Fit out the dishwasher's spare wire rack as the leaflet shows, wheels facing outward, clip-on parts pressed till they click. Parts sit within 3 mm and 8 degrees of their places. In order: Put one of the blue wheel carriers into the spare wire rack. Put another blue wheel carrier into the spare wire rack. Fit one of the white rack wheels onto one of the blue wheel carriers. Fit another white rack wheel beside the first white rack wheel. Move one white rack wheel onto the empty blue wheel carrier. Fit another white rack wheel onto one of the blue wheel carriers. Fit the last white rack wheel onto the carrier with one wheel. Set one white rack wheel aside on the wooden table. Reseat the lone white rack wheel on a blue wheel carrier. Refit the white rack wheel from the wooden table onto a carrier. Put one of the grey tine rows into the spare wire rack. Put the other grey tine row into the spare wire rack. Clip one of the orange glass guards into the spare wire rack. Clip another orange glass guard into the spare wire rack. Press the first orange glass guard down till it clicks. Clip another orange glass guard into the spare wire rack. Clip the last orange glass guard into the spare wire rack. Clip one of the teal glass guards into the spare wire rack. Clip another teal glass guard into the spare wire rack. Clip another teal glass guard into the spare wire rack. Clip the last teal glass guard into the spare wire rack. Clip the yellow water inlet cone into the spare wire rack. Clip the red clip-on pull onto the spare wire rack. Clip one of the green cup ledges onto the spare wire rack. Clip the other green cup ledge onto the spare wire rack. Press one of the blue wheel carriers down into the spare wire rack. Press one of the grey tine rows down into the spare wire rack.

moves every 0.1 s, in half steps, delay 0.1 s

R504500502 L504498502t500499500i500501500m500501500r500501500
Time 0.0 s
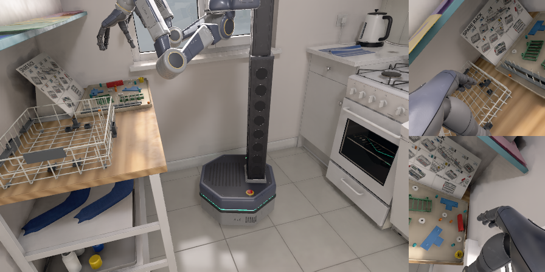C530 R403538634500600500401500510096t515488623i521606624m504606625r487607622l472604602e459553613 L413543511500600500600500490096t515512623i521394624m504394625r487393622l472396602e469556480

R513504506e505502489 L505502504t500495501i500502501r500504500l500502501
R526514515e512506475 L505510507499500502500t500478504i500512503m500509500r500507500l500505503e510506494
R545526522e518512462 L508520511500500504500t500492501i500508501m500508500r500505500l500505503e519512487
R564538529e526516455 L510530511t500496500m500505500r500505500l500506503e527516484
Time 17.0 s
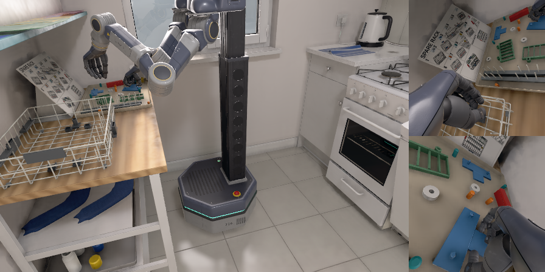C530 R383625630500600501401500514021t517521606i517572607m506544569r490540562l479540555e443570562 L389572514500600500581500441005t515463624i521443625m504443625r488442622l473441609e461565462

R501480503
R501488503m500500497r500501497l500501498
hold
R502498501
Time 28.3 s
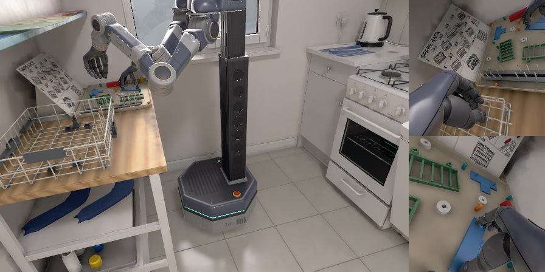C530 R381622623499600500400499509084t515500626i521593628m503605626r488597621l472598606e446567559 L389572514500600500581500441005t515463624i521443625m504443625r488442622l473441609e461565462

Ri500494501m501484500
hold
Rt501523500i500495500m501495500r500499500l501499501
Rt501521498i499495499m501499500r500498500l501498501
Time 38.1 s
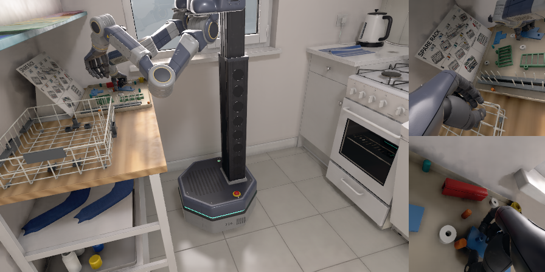C530 R363625624500600500513500599021t517521606i517572607m506544565r491541557l479540553e429556564 L390573518505599510583502445008t515465624i521442625m504442625r488441622l473439609e461567463

R509468500m500501498r499501499 L513502533525488490500t500502500i500498500m500498500r500498500l500498500
R512466499 L513504533526488488500
R513466500r499502499l500501499 L511504532526488488500t500502500i500498500m500498500r500498500l500498500
R518464500e509478486 L509504531524490487500e510522511
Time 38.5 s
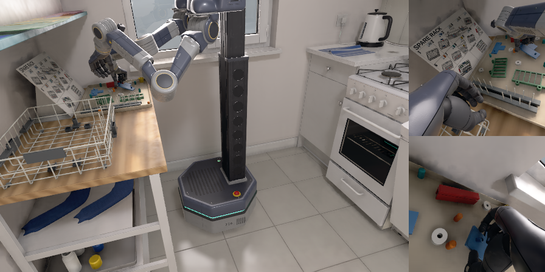C530 R365619624500600500513500599022t517521607i517572607m506545563r490542556l478541552e431553561 L392573526512595529588504453012t515467624i521440625m504440625r488439622l473437609e462572466

R525462499e514476485 L511506532524490487500t500502500i500498500m500498500r500498500l500498500e512522512
R530462497e519480483 L512506530526488488500
R535466497i501496499e522484482 L512504530526488488500t500502500i500498500m500498500r500498500l500498500
R537470498t500503499i500498500m500500501r500500501l500500501e524484483 L512502530523488489500
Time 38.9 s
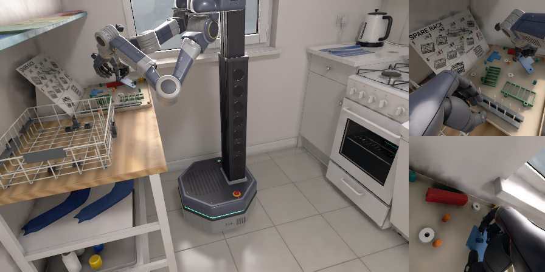C530 R370611623500600500512500599022t517521607i517572607m506545563r490543556l478542551e435548558 L395574533517586548592503462016t515469624i521438625m504437625r488437622l473435609e464578469

R539472497t500502499m500499502r500499502l501499502 L511502532523488489500t500502500i500498500m500498500r500498500l500498500
R541478498m500499503r500499503 L511504532526488488500i500498500
R541484498t500502499i500497499m500499503l501499502 L512504530523490489500
R528490498t500502500r500500502 L508500520514494494500
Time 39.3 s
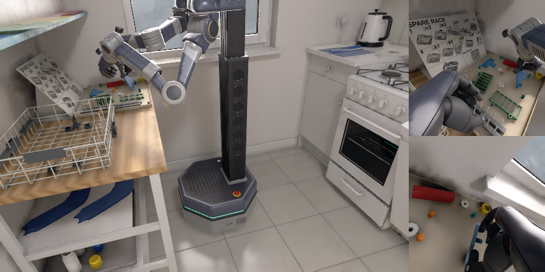C530 R379605622499600500512500599020t517522606i517571607m506544565r490542558l479541553e441545553 L397575540519574565595501470020t515471624i521436625m504435625r488435622l473433609e468585474

Rl500500501
Rt500502500i500498500
Rt500504500i500496501m500500508r500498507l500499506
Rt501504500
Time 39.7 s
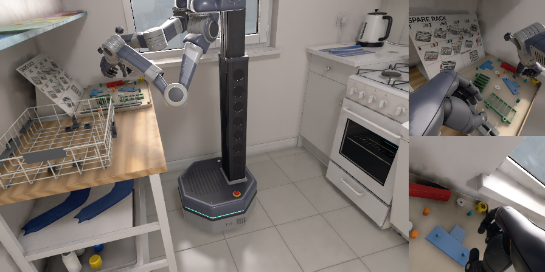C530 R381605622500600500512500599015t517525606i517568607m506544567r490542560l478540554e444545552 L397574542520571568596500472021t515471624i521435625m504435625r488435622l473433609e469587475

Ri501496501r500499505
Rt501503500i501495500 L504500502
Ri500495500
Rt500503500i500495500
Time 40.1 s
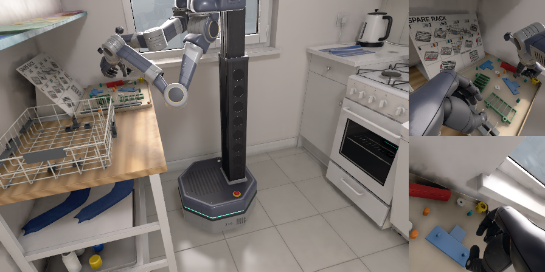C530 R381605622500600500513500599008t518529606i518562608m506544574r490540566l478539560e444545552 L398575542520571568596500472021t515471624i521435625m504435625r488435622l473433609e469587475

Rt500503500i501495500
Rt500503500i501495500
Rt500503500i501495500
Rt500503500i500495500
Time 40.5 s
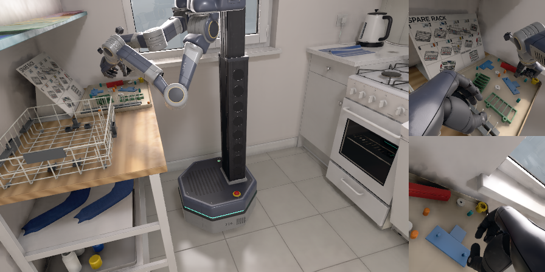C530 R381605622500600500513500599002t518533606i519556608m506544575r490540566l478539560e444545552 L398575542520571568596500472021t515471624i521435625m504435625r488435622l473433609e470587475

Rt500503500i500495499
Rt500503500i500501500
R496504503500502500500t500501500i500503500
R491512505i499505500
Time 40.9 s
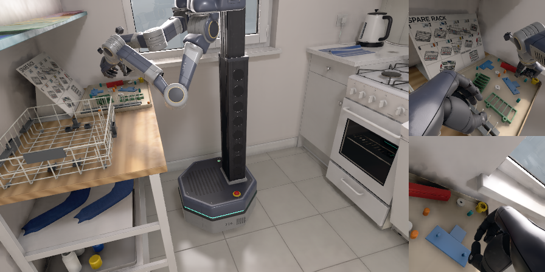C530 R381605622500600500513500599000t518537606i519554608m506544575r490540566l478539560e444545552 L398575542520571568596500472021t515471624i521435625m504435625r488435622l473433609e470587475

R483522507500504500500t500499500i499504500
R474530508500506500500e467512517
R472534508500508500500t500497500i500504500e464512520
R470534508499508502500t500498500i500502500
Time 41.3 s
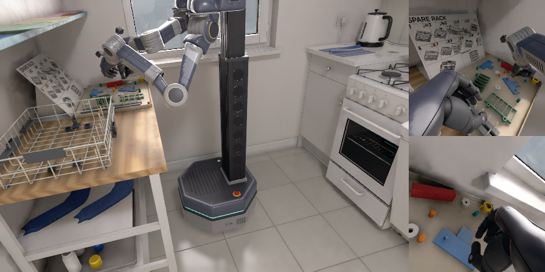C530 R376610623500600501516499599000t518536606i518558608m506544575r490540566l478539560e440547554 L398575542520571568596500472021t515471624i521435625m504435625r488435622l473433609e469587475

R470534508499508502500t500495500i499504500
R472536507500508500500t500498500i500502500 L504500502
R477530507500506500500t500496500i499504500
R484522506
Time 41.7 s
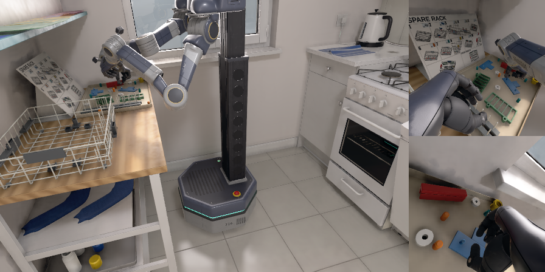C530 R369618624500600501522499597005t518532606i518562608m506544575r490540566l478539560e433551560 L398575542520571568596500472021t515471624i521435625m504435625r488435622l473433609e469588475

R491512505499502502500
hold
hold
hold
hold
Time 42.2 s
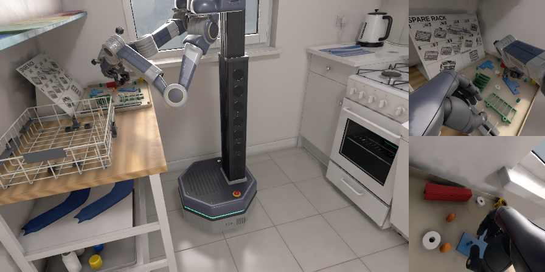C530 R367620625499600500524500597009t518530606i518564608m506544575r490540566l478539560e430553562 L398575542520571568596500472021t515471624i521435625m504435625r488435622l473433609e469588475

R502504501
R502508501
R503514499
R503520499e495504506
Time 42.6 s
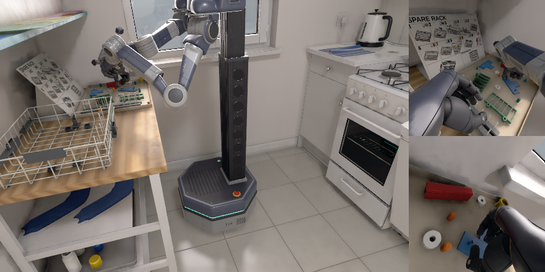C530 R367622624499600500524500597009t518530606i518564608m506544575r490540566l478539560e430554562 L398575542520571568596500472021t515471624i521435625m504435625r488435622l473433609e469588475

R502522501
R504522502
R504518502
R502512501
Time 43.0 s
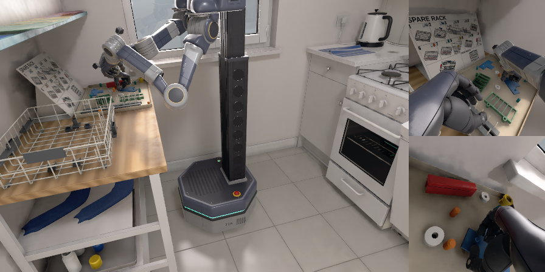C530 R368626624499600500524500597009t518530606i518564608m506544575r490540566l478539560e430555563 L398575542520571568596500472021t515471624i521435625m504435625r488435622l473433609e470587475

hold
hold
hold
Rt500505500i500496501
hold
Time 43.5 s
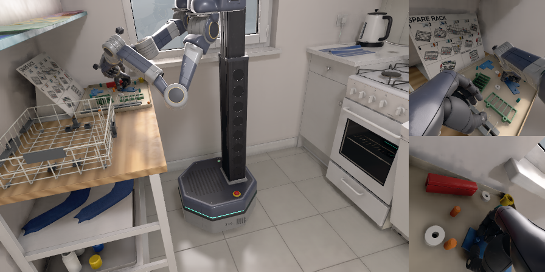C530 R367627624499600501524500597009t518530606i518564607m506544575r490540566l478539560e430556563 L398575542520571568596500472021t515471624i521435625m504435625r488435622l473433609e469587475

R500504500
Ri500496500
Ri500496501
Rt500497501
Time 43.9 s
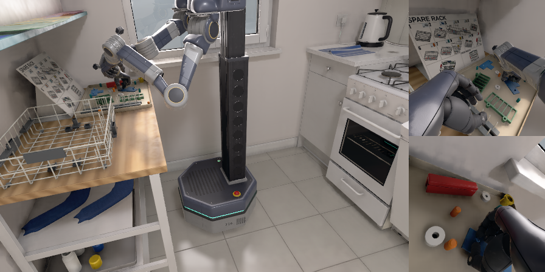C530 R367627625499600501524499597002t517534606i518559607m506544575r490540566l478539560e430556563 L398575542520571568596500472021t515471624i521435625m504435625r488435622l473433609e469587475

Ri500496501
Rt500497500i500496500
Ri500496501
R503502499i500496500
R503496499t500504499i500499499m500500499r500500499l501500499
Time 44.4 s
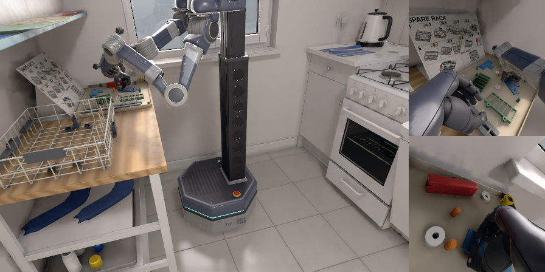C530 R367627625499600501524499597002t517532606i519554607m506544574r490540566l478539560e430556563 L398575542520571568596500472021t515471624i521435625m504435625r488435622l473433609e469587475

R503488499t501509497i501496497m500500497r500500497l501500497
R502480501t501512495i501493495
R504478502t501506497i501495497m500500497r500500497l501500497
R504478500t501503499i501496498m500500497r500500497l501500498
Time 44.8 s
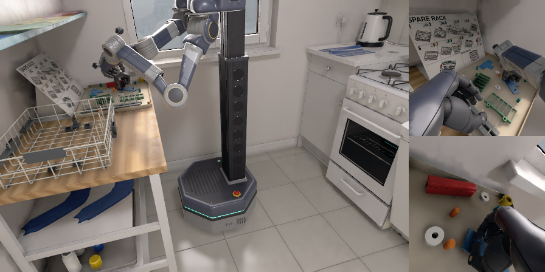C530 R367625624499600500524500597000t517535605i519553607m506544572r490540564l479539557e430555563 L397575542520571568596500472021t515471624i521435625m504435625r488435622l473433609e469587475

R504478500m500500497l500500498
R507476499t500503499m500500497r500500497l500500498
R507482499m500500497l500500498
Rm500500497r500501497l500501498
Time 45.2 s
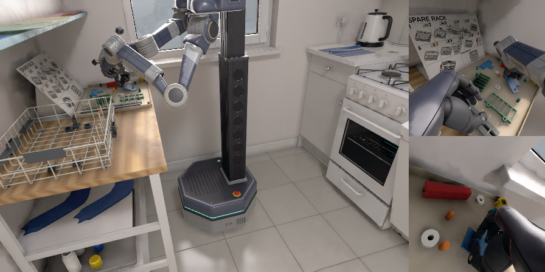C530 R368620624499600500524500597000t518535606i519553607m506544568r490540561l479540555e431553561 L398575542520571568596500472021t515471624i521435625m504435625r488435622l473433609e469587475

hold
Rm500500497r500501498l500501498
hold
R504494502e496490500
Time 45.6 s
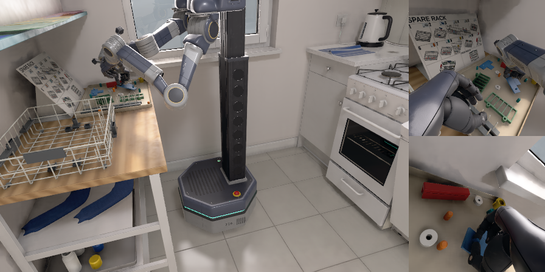C530 R369619624499600500524500597000t517535606i519553607m506544564r490541558l478541552e432553561 L398575542520571568596500472021t515471624i521435625m504435625r488435622l473433609e469587475

R506486501m500501499r500501499l500501499
R510478498
R512474499
R514472498r499501499
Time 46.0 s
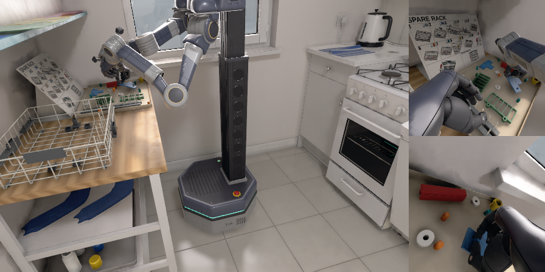C530 R370616624499600500524500597000t517535606i519553607m506545563r490541557l478542551e432551560 L398575542520571568596500472021t515471624i521435625m504435625r488435622l473433609e470587475

R515474496
R518474495
R520476496
R521478497
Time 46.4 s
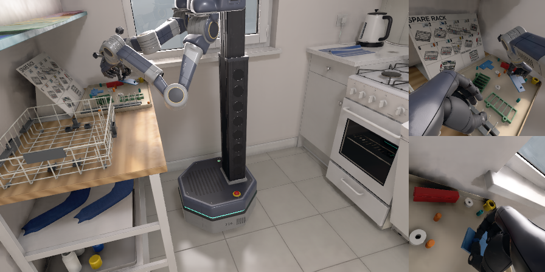C530 R373610622499600500523500597000t517535606i519553607m506545563r490542556l478542551e435548557 L398575542520571568596500472021t515471624i521435625m504435625r488435622l473433609e470587475

R521482497e511484490
R517488497
R509494500
hold
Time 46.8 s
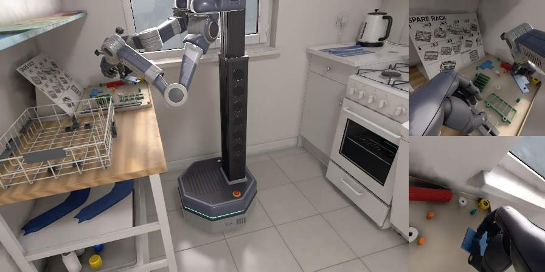C530 R377607622499600500524500597000t517535606i519553607m506545563r489542556l478542551e438546555 L398575542520571568596500472021t515471624i521435625m504435625r488435622l473433609e470587475

hold
hold
R501492503 L497502510503496495500
R501482503 L491504518508494488500t500501500r500499500
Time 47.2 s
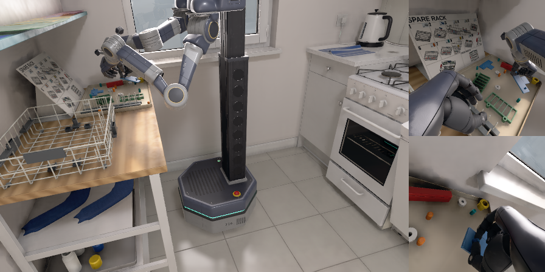C530 R377607622499600500524500597000t517535606i519553607m506545563r489542556l478542551e438546555 L397575542520571568596500472021t515471624i521435625m504435625r488435622l473433609e470587475

R499470502 L487508527510490483500
R499464502 L483510532512486479500i500499500m500499500l500499500
R502462501 L482512533516486477500
R504464495501500503500 L482512533516486477500t500501500
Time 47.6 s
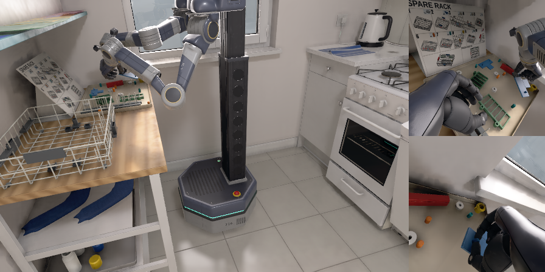C530 R376601622499600500524500597000t517535606i519553607m506545563r489542556l478542551e438543555 L394577548523561575597488480022t515471624i521435625m504435625r488434622l473432609e467588478

R502470486503498508500e519488489 L484512534516486477500
R499476475502496514500e530490483 L484514534516486477500i500499500m500499500r500499500
R497480470503496517500e535498483 L484516534516486477500
R497480470503498517500e536506484 L481514535514486476500t500501500l500499500
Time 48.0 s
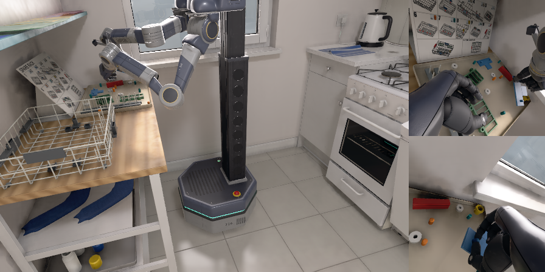C530 R376595618492600502522500598000t517535606i519553607m506545563r489542556l478542551e442541552 L390579556525547585595473487024t515472624i521434625m504434625r488434622l473432609e465589482

R495480469505498518500e535506488 L481514535514486476500
R493482468506496516500 L482514533516486477500m500499500r500499500
R495480469504496515500 L484514534516486477500
R497480470503496517500 L483514536516486477500i500499500l500499500
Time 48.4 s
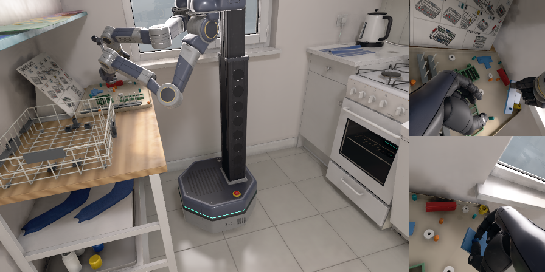C530 R374590611479598505519499598000t517535606i519553607m506545563r489542556l478542551e451542549 L385582563523532592590456492025t515473624i521433625m504433626r488433622l472431609e463590486

R495480469503496517500 L481512535516486477500e487504514
R496480467503496517500 L484512534516486477500t500501500
R496480467505498518500e531508495 L484512534514486476500
R496480467505498518500 L485512535514486476500i500499500m500499500r500499500l500499500
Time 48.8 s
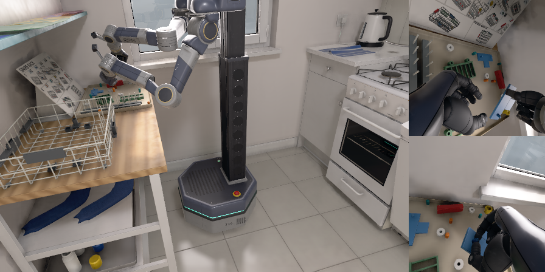C530 R372586603467594507517499599000t517535606i519553607m506545563r489542556l478542551e458545547 L381585571518517597581441495026t514473624i521433625m504433626r488432622l472430609e460591490

R496482467503496517500 L485514535515486478500
R497484470504496515500 L486514533515486478500
R496484476503498512500 L489510528511488481500
R498488481502498510500 L492506521509492486500
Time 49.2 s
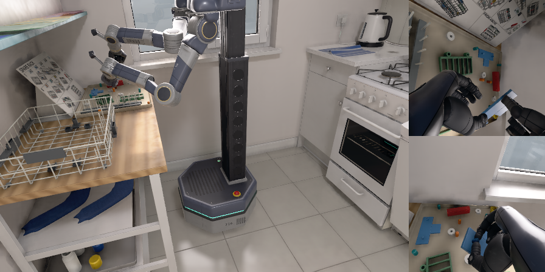C530 R370582596455589509515498599000t517535606i519553607m506545563r489542556l478542551e465547547 L377587578510504599570429495027t514474624i521432625m504432626r487431622l472429609e459592494

R502494492 L497502512505496494500
L500500504501498498500
hold
hold
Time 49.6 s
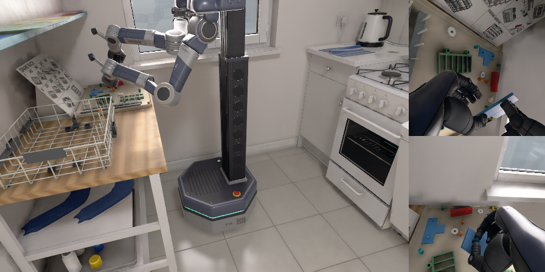C530 R370581594452587509514497599000t517535606i519553607m506545563r489542556l478542551e467549547 L376588580507500600567426495027t514474624i521432625m504432626r487431622l472429609e459592496

L504498506
L503496512i500501500
L502494519498500499500
L500494522m500501500r500501500l500501500
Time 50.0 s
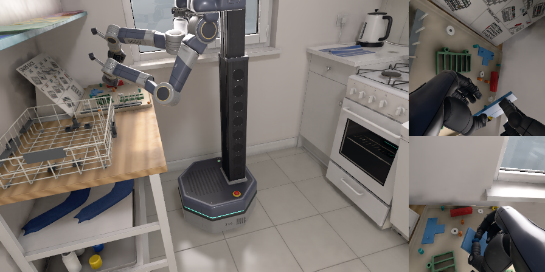C530 R370581594452587509514498599000t517535606i519553607m506545563r489542556l478542551e467548547 L376587582508500600567426495027t514474624i521432625m504432626r487431622l472429609e458592496

L501494525496500498500
L503496526
L503496521
R502498501 L502498514
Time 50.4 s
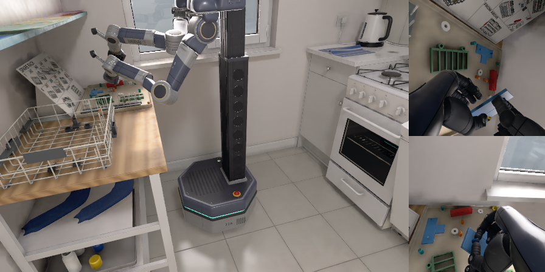C530 R370581595452588509514498599000t517535606i519553607m506545563r489542556l478542551e467548547 L376586587508502600566425497026t514474624i521433625m504433626r488432622l472430609e456590498

L501498507498502499500
hold
L502498501
hold
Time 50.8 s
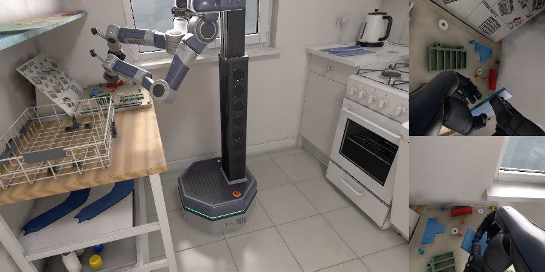C530 R370581594452588509514498599000t517535606i519553607m506545563r489542556l478542551e467548547 L376586588509503600565424497026t514474624i521433625m504433626r488432622l472430609e454590498

Lt501496500i500504500m500505500r500505500l500504500
Lt501495500i500505500r500506500l500505500
Li500505500m500506500r500506500l500505500
Lt500496500i500505500m500506500r500506500l500506500
Lt500496500i500505500m500506500r500506500l500506500
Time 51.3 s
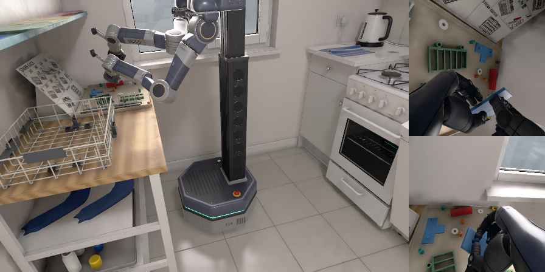C530 R370581594452588509514498599000t517535606i519553607m506545563r489542556l478542551e467548547 L376586588509503600565424497016t515469624i521438625m504439626r487439622l472436609e454590498

Lt500496500i500505500m500506500r500506500l500506500
Lt500496500i500505500m500506500r500506500l500506500
Lt500496500i500505500m500506500r500506500l500506500
Lt500496500i500506500
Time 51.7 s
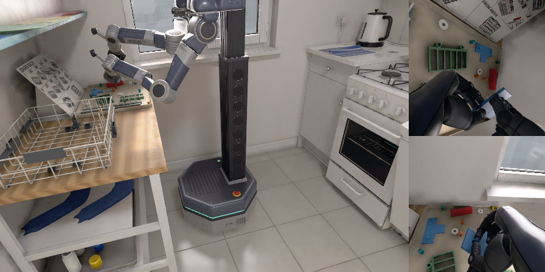C530 R370581594452588509514498599000t517535606i519553607m506545563r489542556l478542551e467548547 L376586588509503600565424497005t515465624i521444626m504446626r487446622l472443610e454590498

Lt500498500i500502500m500502499r500505499l501505500
Lt501487495i500506497m500504497
Lt503475489i499511494m501506496r501504498
Lt504468485i499514493m501508496r501504498
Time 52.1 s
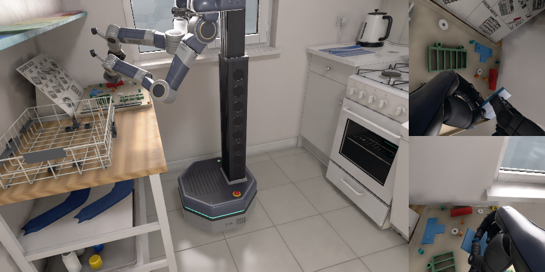C530 R370581594452588509514498599000t517535606i519553607m506545563r489542556l478542551e467548547 L376586588509503600565425497002t515464625i521447625m504448625r487450622l473449610e454590498

Lt503470486
Li499515493m500509496l500501500
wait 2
Lt503470486m501508496
hold
L500498500
hold
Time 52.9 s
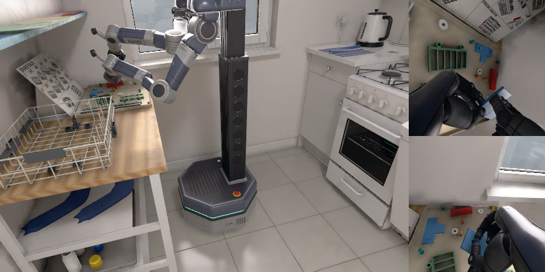C530 R370581594453588509514498599000t517535606i519553607m506545563r489542556l478542551e467548547 L376586588509503600566425497000t516463624i523447625m504448625r487450622l473450610e454590498

hold
Rt501503498r500501500
hold
Ri500497499
Rt500501500i500499500
Rt499499500i500501500r500499500
Rt499498500i500502500
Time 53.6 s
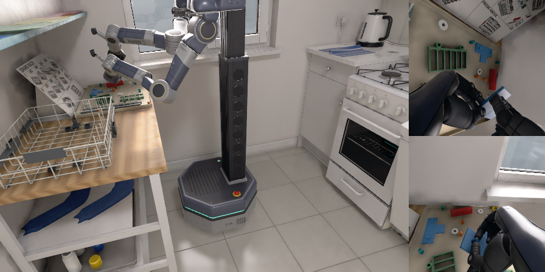C530 R370581594453588509514498599000t518534606i519553608m506545563r490543556l478542551e467548547 L376586588509503600566425497000t516463624i523447625m504448625r487450622l473450610e454590498

Rt500496501i500504500
Rt500495500i500505500
Ri499507500m500499505r500500503l500498504
Rt500501499m500498507r500499504l500499503
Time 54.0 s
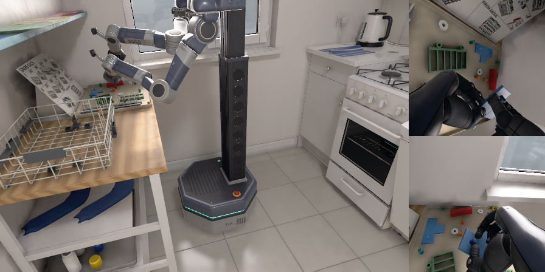C530 R370581594453588509514498599006t518530607i519558607m506545563r490542556l478542551e467548547 L376586588508503600565424497000t516462624i523446625m504448625r487450622l473450610e454590498

Rt500501500i499504500m500498507r500499507l501498506
R504496502m500500506l501500503
R506490501m500501504r500499504l500500503
R512480499i500501500m500501503r500500502l500500502
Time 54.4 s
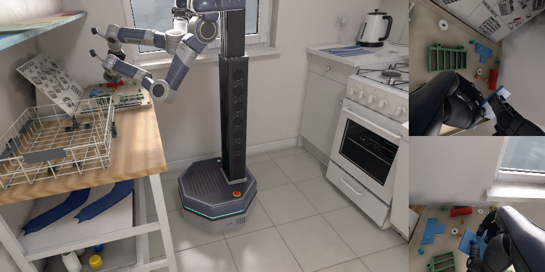C530 R370580595452588509514498599007t518530606i518563607m506543572r490541563l479540557e467548547 L376586588508503600565424497000t516462624i523446625m504448625r487450622l473450610e454590498

R514474498r500500502e509484495
R511482501
Rl500500501
R502498501
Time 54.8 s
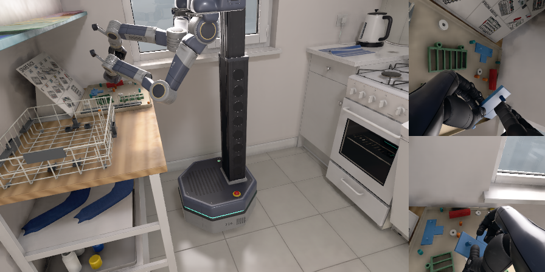C530 R372576594452588509514498599008t518530606i518564607m506544574r490540566l478540558e469546546 L376586588509503600565424497000t516462624i523446625m504448625r487450622l473450610e454590498

hold
R504498502l501499501 L501498498
R506492501 L501494485
R508486502 L500490469
R505488504499498497500 L498488448e508498475
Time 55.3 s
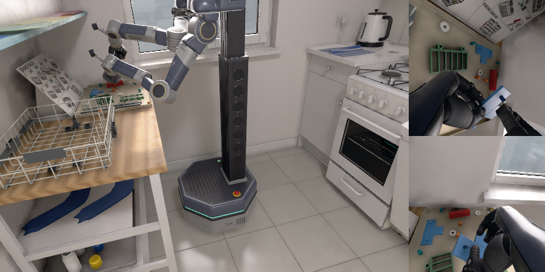C530 R373575594452588509514498599008t518530606i518564607m506544574r490540566l479539560e469546546 L376585586508503600565424497000t516462624i523446625m504448625r487450622l473450610e454590498

R497494510500496496500 L499484433499500502500e509496467
R488504516499494493500 L511482432488504507500
R479512521498494490500 L525480439475510510500
R477516524499494488500e461484503 L532480442470512512500t502470486i497516493r501505498
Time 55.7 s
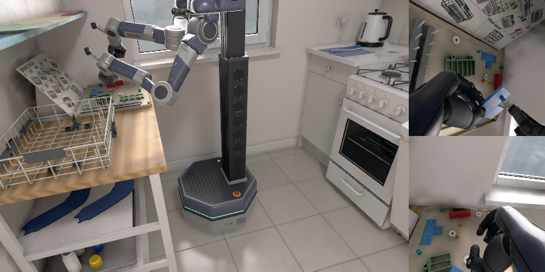C530 R371575596456590507511498599008t518530606i518564607m506544574r490540566l479539560e467544546 L377582571510509599568427500000t516462624i523446625m504448625r487450622l473450610e457589491

R477516524499492488500 L533480445470510512500
R477514524498492490500 L536480444469510514500
R477516524499494488500 L537482442469512514500
R478516523499494488500 L535480441470512512500t501472486i500519491r500502499
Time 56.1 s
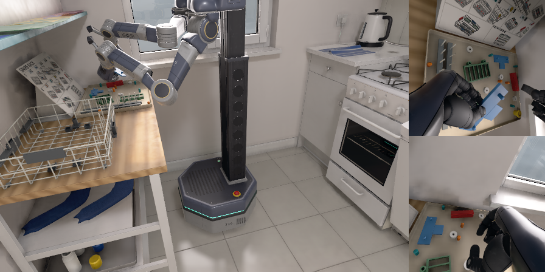C530 R366579601464593504506498600008t518530606i518564607m506544574r490540566l479539560e459541547 L384579558515533593575435511000t517461624i520445626m504449625r488453621l473450610e458585484

R478516523498492490500 L534480443470512512500e503474457
R477516524498492490500 L536482444470512512500e506474456
R477516524499494488500e455488514 L537482442470512512500i504518493r501502499e509474462
R478514523499494488500 L537482442472512513500e513474464
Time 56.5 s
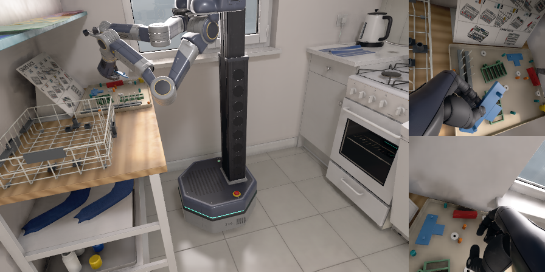C530 R361583606472596502500498600008t518530606i518564607m506544574r490540566l479539560e450540549 L392576545518554582582446518000t517460623i516445625m504449625r488454620l473450610e459580475

R478514523498492490500 L535482441472510513500t499473487i501519492
R477516524498492490500 L535482441470510512500
R476516522498492490500 L532480442470510512500
R478518514500494491500 L522488440470512512500t497469485m500506496r501506497
